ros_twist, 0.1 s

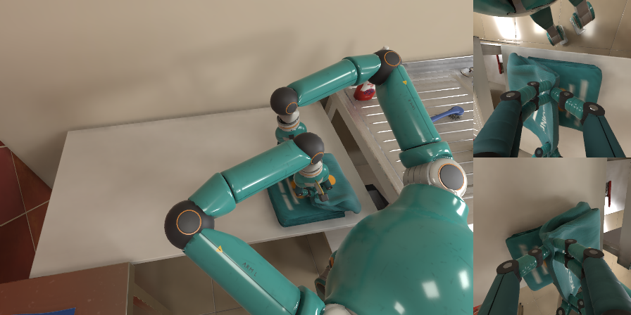R 429 -146 148, -20 -21 -96, -67 -68 29, 2, tips 0 -11 144, 12 8 146, -12 8 146. L 306 -69 148, -16 -25 -96, 52 80 -29, 0, tips 0 7 143, 12 -9 146, -12 -9 146. Base. Camera 191 372 842, 42 -43 -80, -72 -70 0

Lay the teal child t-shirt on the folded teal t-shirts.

right_twist: {linear: {x: 0.026, y: 0.030, z: -0.037}, angular: {x: 0.00, y: 0.05, z: 0.00}}
right_gripper: {position: 0.000}
right_thumb: {thumb_x: 0.000, thumb_y: 0.000, thumb_z: 0.000}
right_index: {index_x: 0.000, index_y: 0.000, index_z: 0.000}
right_middle: {middle_x: 0.000, middle_y: 0.000, middle_z: 0.000}
left_twist: {linear: {x: 0.013, y: 0.024, z: -0.042}, angular: {x: -0.10, y: 0.10, z: -0.01}}
left_gripper: {position: 0.000}
left_thumb: {thumb_x: 0.000, thumb_y: 0.000, thumb_z: 0.000}
left_index: {index_x: 0.000, index_y: 0.000, index_z: 0.000}
left_middle: {middle_x: 0.000, middle_y: 0.000, middle_z: 0.000}
cmd_vel: {linear: {x: 0.000, y: 0.000}, angular: {z: 0.00}}
